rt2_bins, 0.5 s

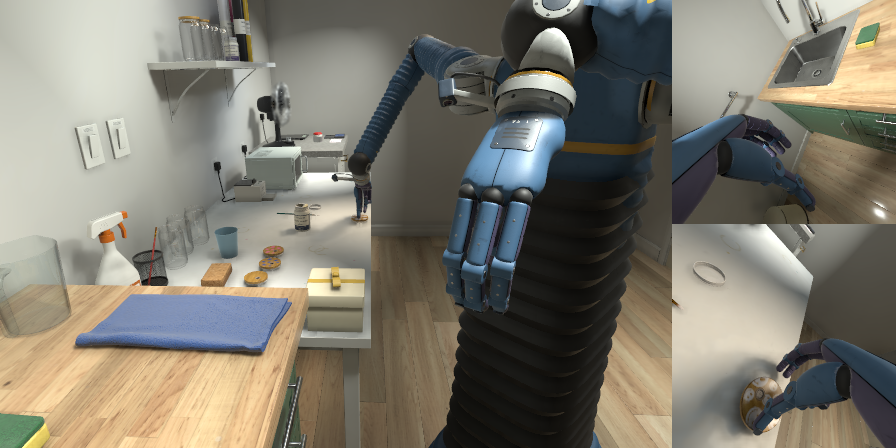R -69 -765 32, 5 4 -100, -82 -57 -7, 70, tips 15 -1 143, 24 84 142, 6 84 142, -9 32 70. L 679 200 393, -7 -2 -100, -96 -26 7, 70, tips 15 1 143, 23 -84 142, 6 -84 142, -11 -85 138. Camera 1016 381 585, -60 -72 -36, -76 65 -3

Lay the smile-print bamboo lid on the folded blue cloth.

0 133 132 120 128 128 128 101 128 128 128 128 128 128 128 128 128 128 128 128 128 128 128 128 128 128 101 128 128 128 128 128 128 128 128 128 128 128 128
